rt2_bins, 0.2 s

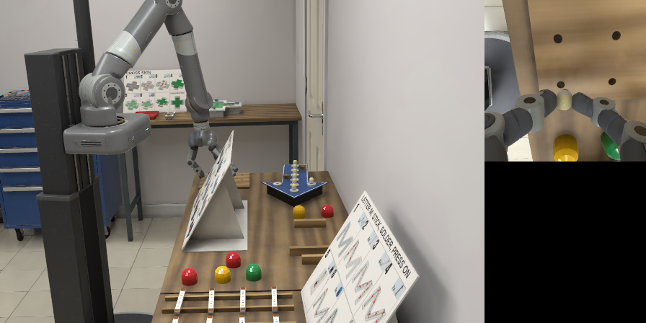R 308 316 61, 5 1 -100, 99 9 5, 13, tips 0 -21 175, 30 109 169, 0 16 176, -30 108 169. Base. Camera 873 -1678 700, -20 94 -28, 98 20 -3

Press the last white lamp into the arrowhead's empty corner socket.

0 149 123 152 128 128 128 255 128 129 128 128 127 129 128 125 127 128 126 129 128 128 128
